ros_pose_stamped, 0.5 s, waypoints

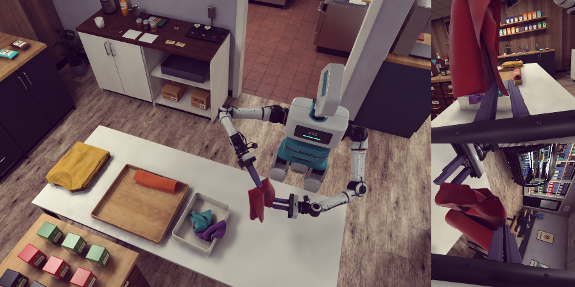R 585 -194 440, 59 68 -43, 28 33 90, 3. L 535 -137 222, 16 -99 -2, -99 -16 0, 23. Base. Camera 1398 -112 1721, -59 -23 -77, -36 93 -1
right_pose: {position: {x: 0.5851, y: -0.1942, z: 0.4396}, orientation: {x: 0.293, y: 0.794, z: 0.499, w: 0.184}}
right_gripper: {position: 0.0028}
left_pose: {position: {x: 0.5345, y: -0.1366, z: 0.2224}, orientation: {x: 0.544, y: -0.462, z: 0.533, w: 0.455}}
left_gripper: {position: 0.0232}
base: {forward: 0.0000, left: 0.0000, turn_left: 0.000}

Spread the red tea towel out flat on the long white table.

right_pose: {position: {x: 0.5850, y: -0.1941, z: 0.4398}, orientation: {x: 0.293, y: 0.794, z: 0.499, w: 0.185}}
right_gripper: {position: 0.0000}
left_pose: {position: {x: 0.5345, y: -0.1373, z: 0.2225}, orientation: {x: 0.544, y: -0.462, z: 0.533, w: 0.455}}
left_gripper: {position: 0.0188}
base: {forward: -0.0001, left: 0.0000, turn_left: 0.000}
